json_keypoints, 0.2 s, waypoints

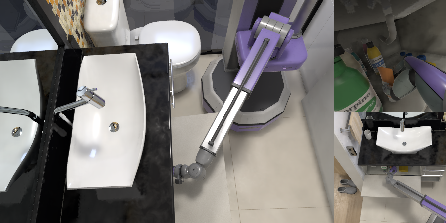R 698 -627 69, 44 -71 -55, -81 -58 10, 15, tips 16 30 122, 21 60 122, 4 60 123, -13 57 120, -27 58 107. Camera 928 -479 1307, -42 -4 -91, 3 100 -6
{"arm": {"points": [645.3, -541.8, 135.1, 712.3, -616.4, 67.0, 684.1, -636.9, 70.6], "thumb": [16.1, 30.5, 122.1], "index": [21.5, 60.5, 122.4], "middle": [4.5, 60.5, 123.0], "ring": [-13.0, 56.9, 119.7], "little": [-27.4, 58.1, 107.4]}}

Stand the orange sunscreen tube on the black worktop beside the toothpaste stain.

{"arm": {"points": [645.1, -540.2, 146.8, 706.2, -619.2, 79.5, 689.9, -631.0, 81.6], "thumb": [16.9, 49.0, 115.5], "index": [20.6, 52.1, 120.6], "middle": [4.7, 54.9, 120.8], "ring": [-11.9, 52.8, 118.0], "little": [-27.5, 58.4, 107.5]}}
